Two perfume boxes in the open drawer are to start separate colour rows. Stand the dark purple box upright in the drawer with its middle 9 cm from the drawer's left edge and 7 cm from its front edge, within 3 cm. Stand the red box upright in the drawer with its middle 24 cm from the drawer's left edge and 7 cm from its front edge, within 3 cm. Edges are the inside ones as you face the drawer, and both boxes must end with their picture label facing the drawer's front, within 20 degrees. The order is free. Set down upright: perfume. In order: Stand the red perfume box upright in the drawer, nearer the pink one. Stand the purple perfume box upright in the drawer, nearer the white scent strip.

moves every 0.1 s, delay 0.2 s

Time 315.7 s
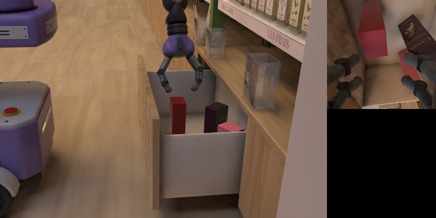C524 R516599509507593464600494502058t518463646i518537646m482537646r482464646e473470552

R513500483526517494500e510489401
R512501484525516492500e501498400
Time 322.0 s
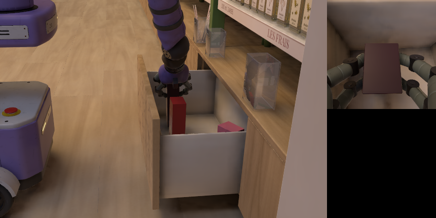C524 R510615547498574567599494510034t518475645i518526646m482524645r482474646e483498468

hold
hold
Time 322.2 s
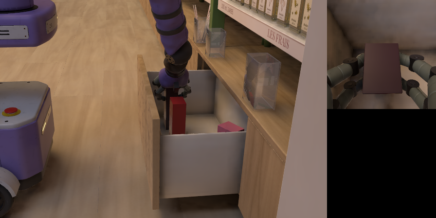C524 R509618547495574567599495514034t518475645i518526646m482524645r482474646e484500470

R500501500
R500502500t500511496i500481494m500482494r500519494
Rt500504499i500493499m500494499r500507499
Rt500499500i500501500m500501500r500499500
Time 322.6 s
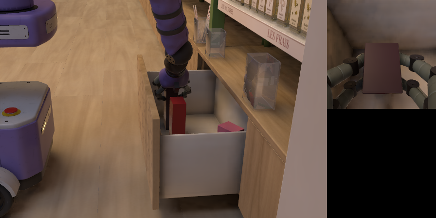C524 R509618547495574567599495514034t518475645i518526646m482525645r482474646e485500471

Rt500499500i500501500m500501500r500499500
Rt500498500i500501500m500501500r500498500
Rt500497500i500501500m500501500r500498500
Rt500494500i500505500m500506500r500494500
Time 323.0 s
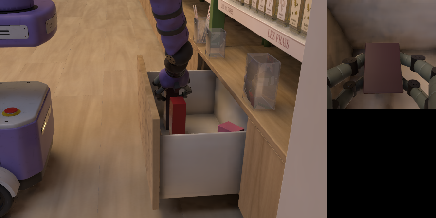C524 R509618547495574567599495514038t518474645i518528646m482527646r482473646e485501471

Rt500493501i500508500m500509500r500493500
Rt500494501m500507501
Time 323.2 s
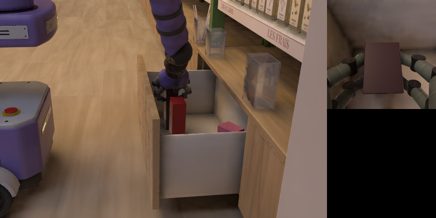C524 R509618547495574567599495513040t518473645i518528646m482527646r482472646e485501471

Rt500496501
R500498500i500501500
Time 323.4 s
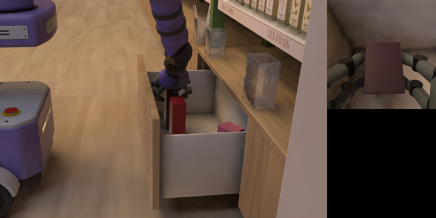C524 R509618547495574567599495513048t518468646i518532646m482531646r482468646e485501471

R500490500
R500480500r500499501
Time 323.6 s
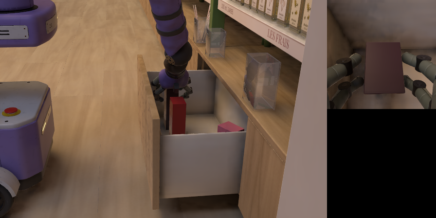C524 R509618547495574567599495513055t518465646i518536646m482535647r482465646e485501471

R500470500
R500462501
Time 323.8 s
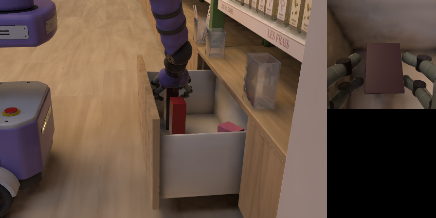C524 R509616547495574567599495513055t518465647i518536646m482536647r482465646e484499470

R500456500e495458504
R500455500e493457505
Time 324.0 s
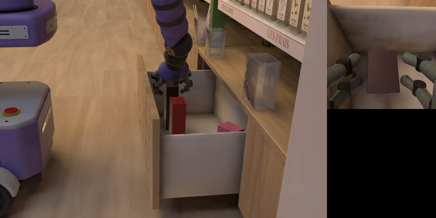C524 R509610547495574567599495513055t518465647i518536646m482536647r482464647e484493470

R500457500
R499460500
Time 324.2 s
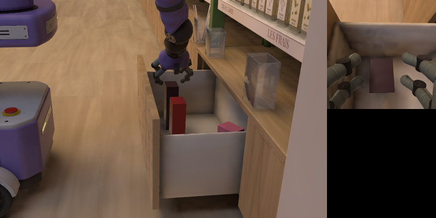C524 R509601547495574567599495513055t518465647i518536646m482536647r482464647e483484470

R499468500
R500478500
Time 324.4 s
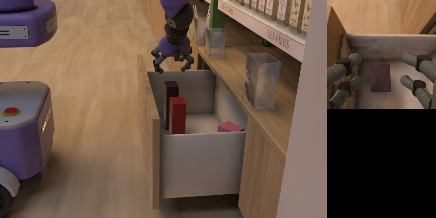C524 R509589547495574567599495513055t518465647i518536646m482536647r482464647e479471471

R501488500
hold
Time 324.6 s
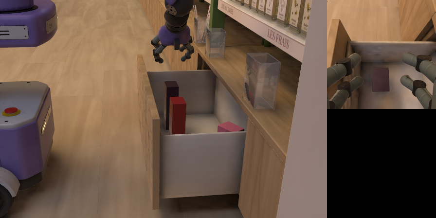C524 R509584547495574567599495513055t518465647i518536646m482536647r482464647e478468471

R500500500
hold
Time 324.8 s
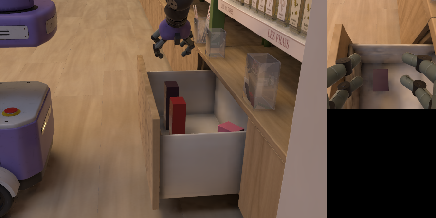C524 R509580547495574567599495513055t518465647i518536646m482536647r482464647e477466472

hold
hold
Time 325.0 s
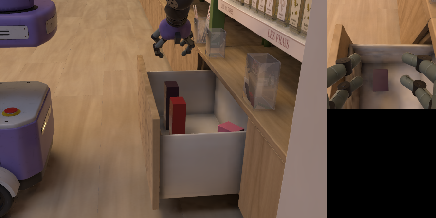C524 R509581547495574567599495513055t518465647i518536646m482536647r482464647e477466472

hold
hold
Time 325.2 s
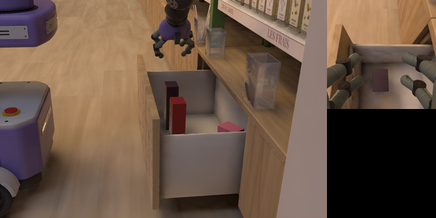C524 R509581547495574567599495513055t518465647i518536646m482536647r482464647e477466472

hold
hold
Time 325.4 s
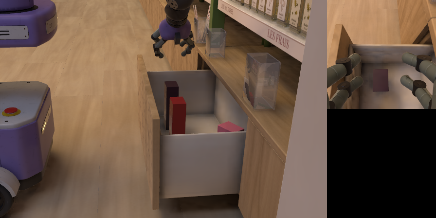C524 R509581547495574567599495513055t518465647i518536646m482536647r482464647e477466472

hold
hold
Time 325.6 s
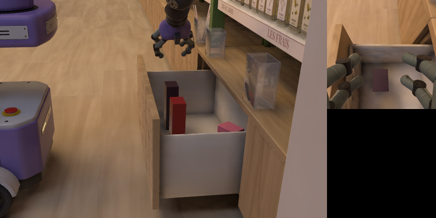C524 R509581547495574567599495513055t518465647i518536646m482536647r482464647e477466472

done
